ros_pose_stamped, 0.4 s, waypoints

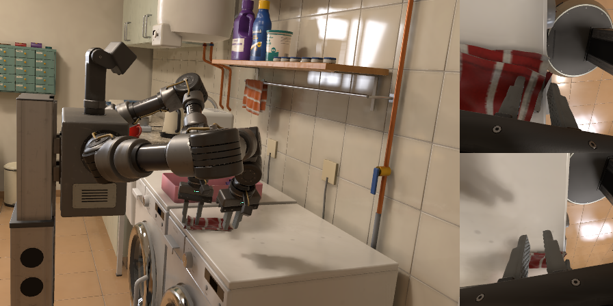R 415 -283 940, 0 42 -91, -100 -8 -4, 20. L 362 -56 875, -10 2 -99, -97 22 11, 33. Base. Camera -46 -1429 1375, 35 92 -18, 94 -34 8
right_pose: {position: {x: 0.4149, y: -0.2835, z: 0.9402}, orientation: {x: -0.720, y: 0.659, z: 0.148, w: 0.160}}
right_gripper: {position: 0.0203}
left_pose: {position: {x: 0.3621, y: -0.0562, z: 0.8751}, orientation: {x: 0.623, y: -0.780, z: -0.042, w: 0.033}}
left_gripper: {position: 0.0328}
base: {forward: 0.0000, left: 0.0000, turn_left: 0.000}

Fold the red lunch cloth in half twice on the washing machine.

left_pose: {position: {x: 0.3627, y: -0.0567, z: 0.8705}, orientation: {x: 0.623, y: -0.780, z: -0.045, w: 0.034}}
